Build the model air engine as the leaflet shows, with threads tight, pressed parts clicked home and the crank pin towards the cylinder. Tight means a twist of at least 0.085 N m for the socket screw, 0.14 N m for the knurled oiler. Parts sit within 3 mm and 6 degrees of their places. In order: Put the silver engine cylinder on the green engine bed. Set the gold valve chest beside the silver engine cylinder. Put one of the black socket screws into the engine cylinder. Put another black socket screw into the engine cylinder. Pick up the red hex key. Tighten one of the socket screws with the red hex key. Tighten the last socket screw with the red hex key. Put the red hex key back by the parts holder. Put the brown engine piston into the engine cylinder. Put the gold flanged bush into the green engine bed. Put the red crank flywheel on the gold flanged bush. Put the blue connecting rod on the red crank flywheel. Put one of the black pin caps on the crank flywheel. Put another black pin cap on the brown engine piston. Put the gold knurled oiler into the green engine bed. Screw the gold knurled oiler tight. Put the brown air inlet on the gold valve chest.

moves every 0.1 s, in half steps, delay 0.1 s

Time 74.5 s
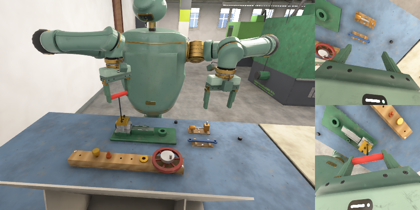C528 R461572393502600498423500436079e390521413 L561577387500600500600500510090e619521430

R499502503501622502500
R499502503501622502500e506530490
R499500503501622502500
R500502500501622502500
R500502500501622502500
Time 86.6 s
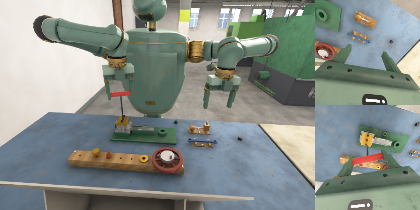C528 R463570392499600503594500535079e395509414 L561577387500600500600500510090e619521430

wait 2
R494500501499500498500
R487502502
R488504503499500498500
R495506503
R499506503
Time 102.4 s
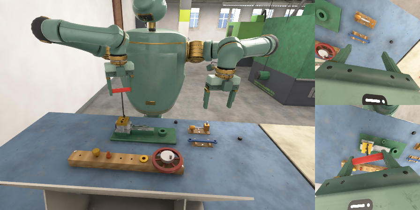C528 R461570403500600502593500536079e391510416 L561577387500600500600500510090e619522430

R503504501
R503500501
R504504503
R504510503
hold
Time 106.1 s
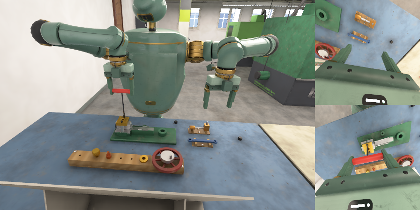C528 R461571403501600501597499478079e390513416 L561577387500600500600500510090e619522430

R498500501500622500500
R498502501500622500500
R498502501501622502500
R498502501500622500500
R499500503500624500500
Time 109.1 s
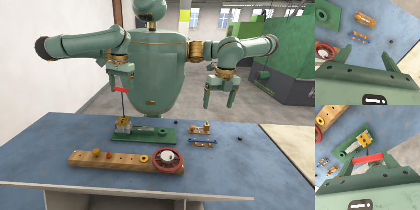C528 R462570403498600499406498533079e392526411 L561577387500600500600500510090e619521430

R500498500501382497500
R500500500500382500500
R500500500500382500500e498486505
R501500502500382500500
R501498502499384498500
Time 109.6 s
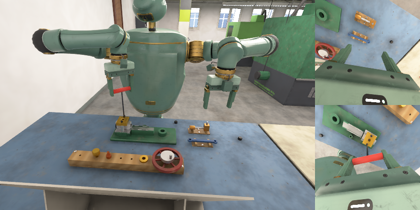C528 R462570403500600498427499432079e390520413 L561577387500600500600500510090e619521430

R501498502500384500500
R501498502500382500500
R501498502500382500500
R500498500502382499500
R500498500502382499500
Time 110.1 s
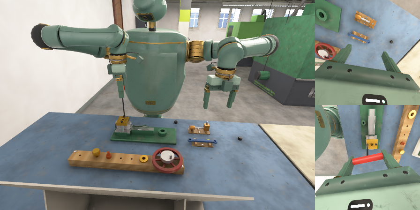C528 R462570404502600499525499403079e389516415 L561577387500600500600500510090e619521430

R501498502500382500500
R499498503500382500500
R498500501500382500500
R498500501500382500500
R498500501500390500500
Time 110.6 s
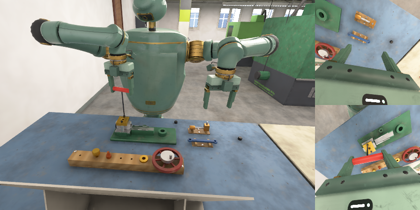C528 R462570403501600502597499477079e390511416 L561577387500600500600500510090e619521430

R499500503500424500500
R501502502500464500500
R498508501500488500500
R498510501
hold
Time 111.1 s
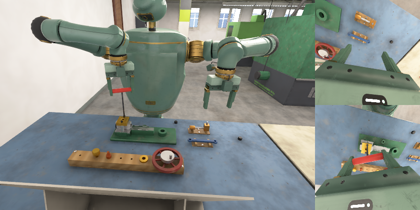C528 R462570403500600502594499534079e391510416 L561577387500600500600500510090e619521430

R498508501500500500500
hold
hold
R499502498
R499498498
R502502499
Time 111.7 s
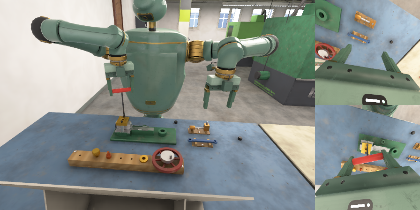C528 R461570403501600502594499535079e390510416 L561577387500600500600500510090e619521430

R503506501
R501506502
hold
hold
R499502503500548500500
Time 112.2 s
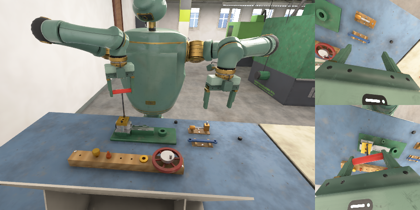C528 R462571403500600502594499534079e391510416 L561577387500600500600500510090e619521430

R499502503500598500500
R498502501500620500500
R498502501502622499500
R498502501502624499500
R498502501501624502500
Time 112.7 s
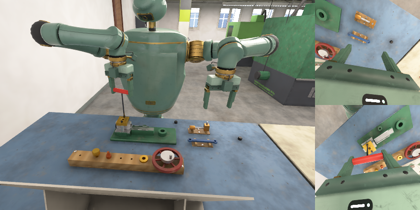C528 R461571403502600501586499448079e389513416 L561577387500600500600500510090e619521430

R498502501501624502500
R499502503501622502500
R499502503500622500500
R497502504500622500500
R499502503502624499500e503526492
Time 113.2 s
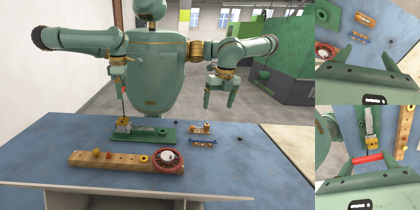C528 R461571403502600498491498400079e389517415 L561577387500600500600500510090e619521430

R499502503503624501500
R499502503503622501500
R499502503500622500500
R499502503500622500500
R500502500503622501500
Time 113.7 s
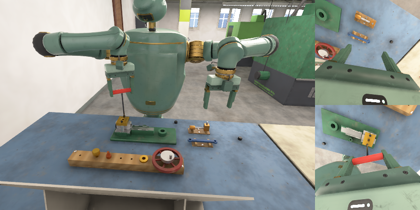C528 R462572404500600498406499465079e390523413 L561577387500600500600500510090e619521430

R500500500503622501500
R501500502501622502500e508534489
R501500502500622500500
R501502502500622500500
R501502502502622499500
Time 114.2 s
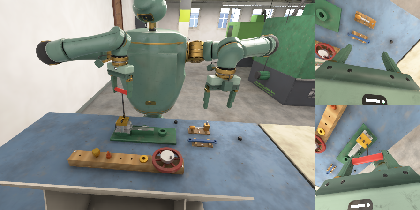C528 R462572403498600499428499569079e392530411 L561577387500600500600500510090e619522430

R501502502502622499500
R500502500502622499500
R500502500502612499500
R498496501
R496490502500498500500
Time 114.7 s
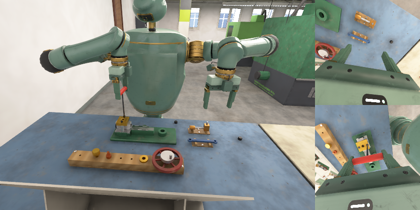C528 R462572403499600501523499597079e394538409 L561577387500600500600500510090e619521430

R496488502500440500500
R498492501501402502500
R500498500500386500500
R500500500499382498500e494476505
R498498501499382498500
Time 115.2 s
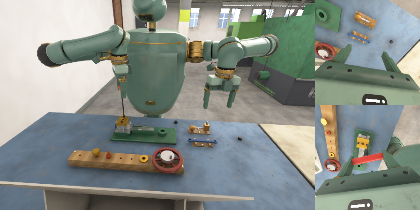C528 R462570403498600501455498589079e393532410 L561577387500600500600500510090e619521430

R498498501500382500500
R501498502500382500500
R501498502499382498500
R501498502499384498500
R500498500499384498500
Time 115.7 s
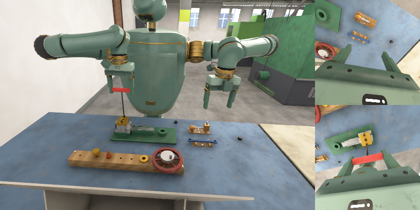C528 R462570403499600499400499501079e391525412 L561577387500600500600500510090e619521430

R500500500500382500500
R501500502500382500500
R501498502500382500500
R501498502499382498500
R500498500499382498500
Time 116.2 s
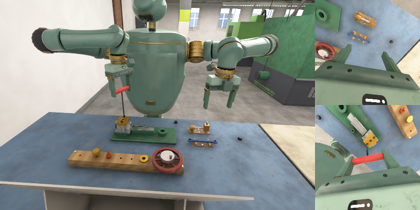C528 R462570404501600499452499412079e390519414 L561577387500600500600500510090e619521430

R500500500500382500500
R500500500500382500500
R501500502500382500500
R501498502500382500500
R501498502500382500500
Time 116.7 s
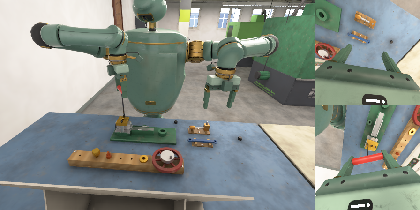C528 R461570404502600500555499417079e389515416 L561577387500600500600500510090e619521430

R501496502500382500500
R498496501500382500500
R498498501500382500500
R498500501500390500500
R500502500500424500500
